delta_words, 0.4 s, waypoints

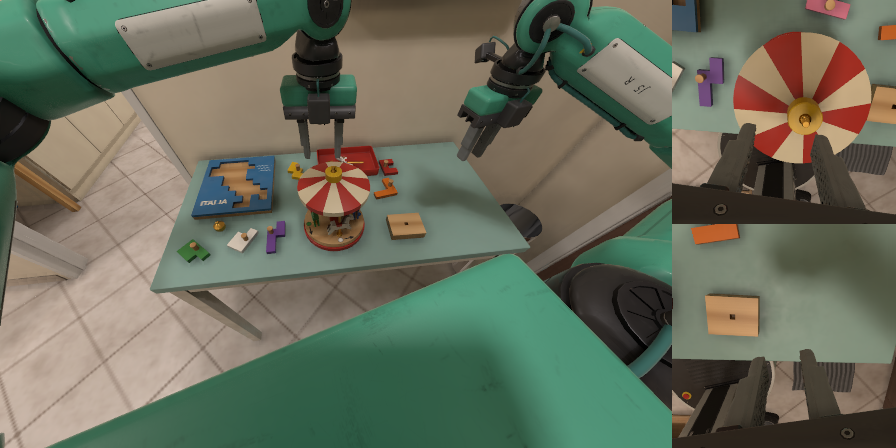R 277 282 392, 0 100 0, 95 0 32, 27. L -26 261 367, 0 100 0, 100 0 3, 46. Camera 512, 0 81 59, 100 0 0

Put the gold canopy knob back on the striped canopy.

R right 0 L left 160 down 13 near 2 ccw 1
